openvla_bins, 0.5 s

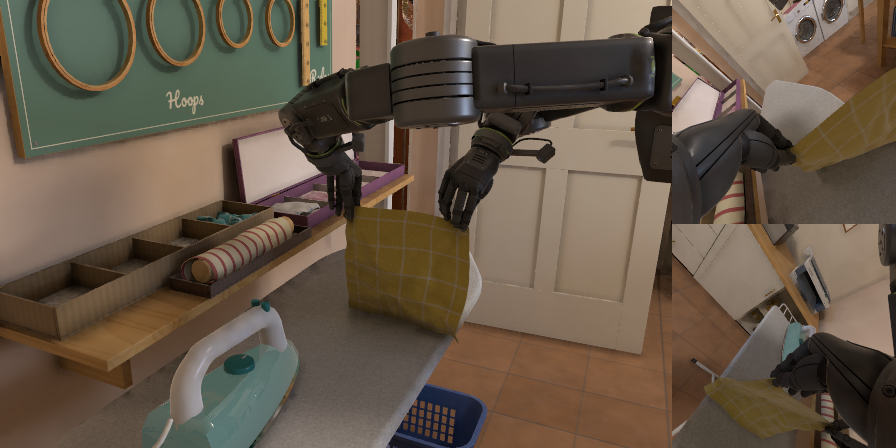R 198 -3 921, -24 87 42, -54 24 -80, 0, tips 14 37 105, 20 41 105, 6 40 106, -11 38 103, -23 40 92. L 26 -21 1003, 9 97 24, -42 26 -87, 0, tips 14 -36 105, 20 -42 105, 5 -38 105, -11 -38 102, -23 -40 92. Base. Camera 1366, 0 -95 -30

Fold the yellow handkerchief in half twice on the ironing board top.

139 113 146 128 128 128 0 128 128 128 128 128 128 128 128 128 128 128 128 128 128 128 139 113 146 130 128 127 0 128 128 128 128 128 128 128 128 128 128 128 128 128 128 128 128 128 128
